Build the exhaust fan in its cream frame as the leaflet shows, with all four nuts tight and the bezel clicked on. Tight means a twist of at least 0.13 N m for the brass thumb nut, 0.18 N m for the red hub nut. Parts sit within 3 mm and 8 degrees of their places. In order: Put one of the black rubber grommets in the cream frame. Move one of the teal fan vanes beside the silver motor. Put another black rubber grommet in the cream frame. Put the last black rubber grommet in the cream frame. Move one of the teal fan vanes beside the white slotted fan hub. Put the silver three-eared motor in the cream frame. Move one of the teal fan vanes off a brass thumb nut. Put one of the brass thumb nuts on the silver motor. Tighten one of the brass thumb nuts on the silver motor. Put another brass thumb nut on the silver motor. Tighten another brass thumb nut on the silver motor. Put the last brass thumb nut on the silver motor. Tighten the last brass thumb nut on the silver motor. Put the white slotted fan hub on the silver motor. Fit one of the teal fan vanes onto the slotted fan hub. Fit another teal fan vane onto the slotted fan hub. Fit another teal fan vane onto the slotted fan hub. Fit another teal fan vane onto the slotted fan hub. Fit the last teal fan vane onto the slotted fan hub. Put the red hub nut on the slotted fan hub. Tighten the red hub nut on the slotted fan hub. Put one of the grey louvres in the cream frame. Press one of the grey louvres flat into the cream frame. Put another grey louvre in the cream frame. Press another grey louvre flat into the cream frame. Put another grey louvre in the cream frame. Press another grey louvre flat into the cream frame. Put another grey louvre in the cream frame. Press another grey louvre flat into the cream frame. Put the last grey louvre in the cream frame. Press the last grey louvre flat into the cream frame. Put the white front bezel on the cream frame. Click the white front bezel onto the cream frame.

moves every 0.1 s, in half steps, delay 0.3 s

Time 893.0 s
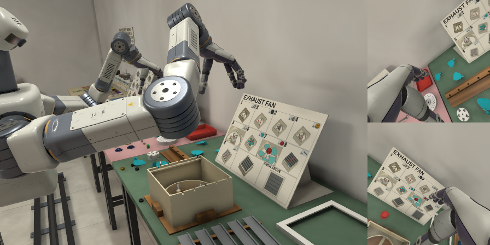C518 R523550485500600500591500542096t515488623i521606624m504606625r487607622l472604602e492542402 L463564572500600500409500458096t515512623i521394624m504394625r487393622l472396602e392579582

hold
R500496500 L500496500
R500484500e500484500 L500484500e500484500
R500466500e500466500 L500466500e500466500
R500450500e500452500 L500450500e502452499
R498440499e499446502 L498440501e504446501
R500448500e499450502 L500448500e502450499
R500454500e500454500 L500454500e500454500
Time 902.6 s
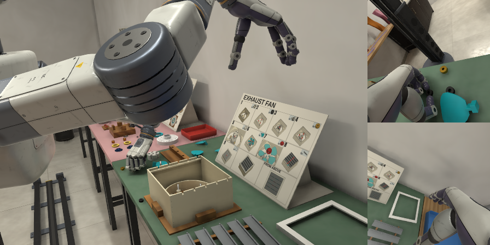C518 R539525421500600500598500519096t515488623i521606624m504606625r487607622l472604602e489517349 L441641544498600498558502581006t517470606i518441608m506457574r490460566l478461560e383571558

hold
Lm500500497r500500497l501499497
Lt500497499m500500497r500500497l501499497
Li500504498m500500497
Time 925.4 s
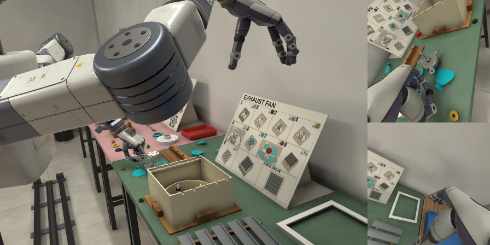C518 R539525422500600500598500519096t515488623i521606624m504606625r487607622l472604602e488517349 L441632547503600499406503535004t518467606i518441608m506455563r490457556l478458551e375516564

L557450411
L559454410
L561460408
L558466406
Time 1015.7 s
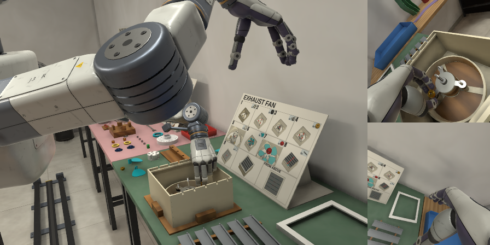C518 R539525422500600500598500519096t515488623i521606624m504606625r487607622l472604602e489517349 L503624480503600498482503598019t516470624i524436625m505437625r490457556l478458551e431574542

L501500498498398499500r500500502e457582462
L503500503489392505500r500500502
L505498505480390509500r500500502l500500502
L503500505473390509500r500500502
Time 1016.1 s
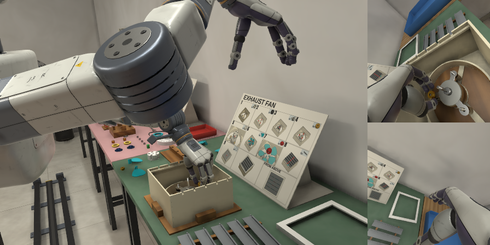C518 R539525421500600500598500519096t515488623i521606624m504606625r487607622l472604602e489517348 L503624479509599505427503568021t515471624i524435625m506435625r490459562l478460556e419578546

L502502506475404508500r500500502
L499502504485438504500r500500502
L501500502
hold
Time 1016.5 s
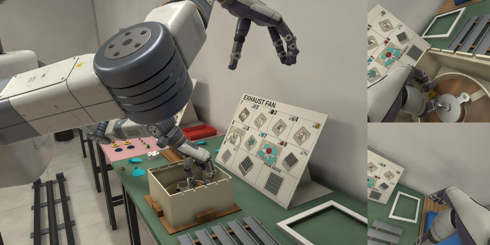C518 R539525422500600500598500519096t515488623i521606624m504606625r487607622l472604602e489517349 L503624480503600494400503502021t515471624i524435625m506435625r490459564l478461559e415592537

hold
Lt500498500i500501500m500502500
Lt500496500i500503500m500504500
hold
Lt499496500i500504500m500504500
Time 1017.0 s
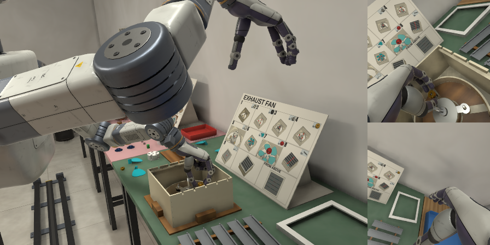C518 R539525422500600500598500519096t515488623i521606624m504606625r487607622l472604602e488517349 L503624480503599490401502484021t515471624i524435625m506436625r490459566l478461559e414596532

Lt499501500i500504500m500504500
Lm500504500
Li500504500m500499500
Lt500497499i499500500m500501499
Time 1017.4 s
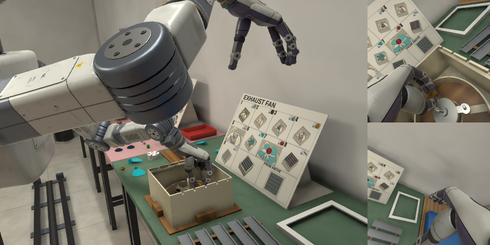C518 R539525422500600500598500519096t515488623i521606624m504606625r487607622l472604602e488517349 L503624480503599490401502484014t515468624i524439625m506440625r490459566l478461559e414596532

Lt501492498i499502499m500503498r500500499l501500499
L499500498504516499500t501492498r500500497l501500497
L499500498510538497500i500503499
L499500496519570495500t500492498i500504499m500504499r500500497
L498500494529598492500t500490498i499505499m500505499r500500497l500500498
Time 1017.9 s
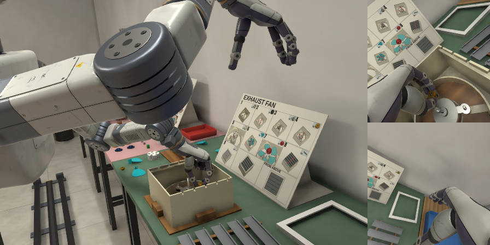C518 R539525421500600500598500519096t515488623i521606624m504606625r487607622l472604602e489517349 L503624480503599490401502485012t515468624i523441625m506441625r490459565l479461559e414596532

L497500497526610489500t500490497i499505498m499506498l500500498
L498500499516608490500t501488497i499506498m499507497r500500497l500499498e516428554
L499502502507602496500t501486496l500499498
L501502504499598504500i499506498m500508496r500499497l500499498
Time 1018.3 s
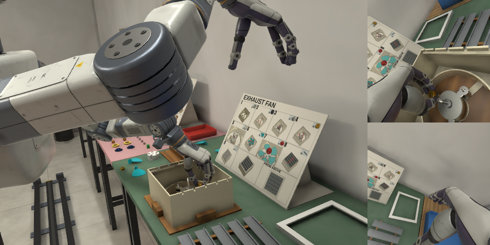C518 R539525422500600500598500519096t515488623i521606624m504606625r487607622l472604602e489517349 L503624480505600504407504536011t515467624i523441625m507441625r490459561l479460555e415590539

L503502503492596510500l500499498
L505502503491602515500r500499498l500499498
L504500501494612516500
L504500499498620515500
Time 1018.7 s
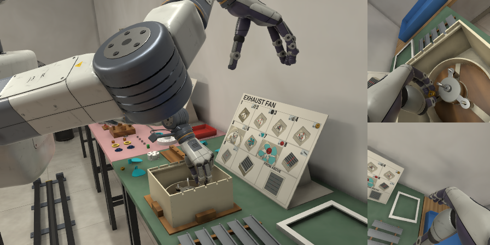C518 R539525421500600500598500519096t515488623i521606624m504606625r487607622l472604602e488517349 L503624480509600503450502587009t515466624i524441625m506442625r490459558l478459553e420577546

L501500498502622514500t500488496m500507497r499499499e616470412
L501500498503592510500
L499500498502548506500
hold
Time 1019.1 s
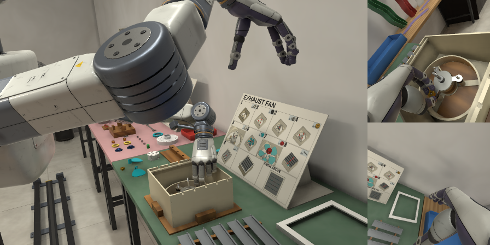C518 R539525422500600500598500519096t515488623i521606624m504606625r487607622l472604602e489517349 L504624480499600496522504597009t515466624i524441625m506442625r490458557l478458551e436574537

hold
hold
hold
hold
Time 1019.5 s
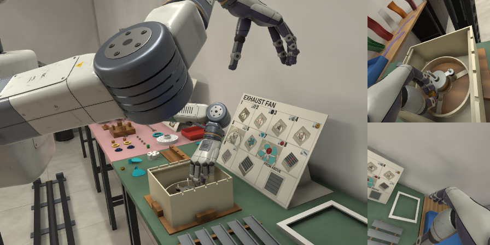C518 R539525422500600500598500519096t515488623i521606624m504606625r487607622l472604602e489517349 L504624480495600498551505586010t515466624i524442625m506442625r490458556l478458551e447571528

hold
hold
L498502501500492500500t500491497i499504499m500504498
L498502501499478498500t500498500i500501500m500501500
L496502501499446496500t500501500i500498500m500498500
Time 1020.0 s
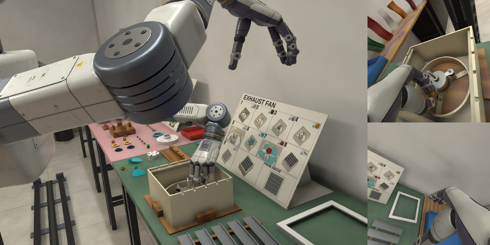C518 R539525422500600500598500519096t515488623i521606624m504606625r487607622l472604602e489517348 L504624480495600498551504586010t515466624i524442625m506442625r490458556l478458551e447571528

L497502503498416492500t501503500i500496500m500496500e423516570
L497502503499398490500t501504500i500495500m500496500
L496498501501392487500m500497500
L496498499502398485500t500501500
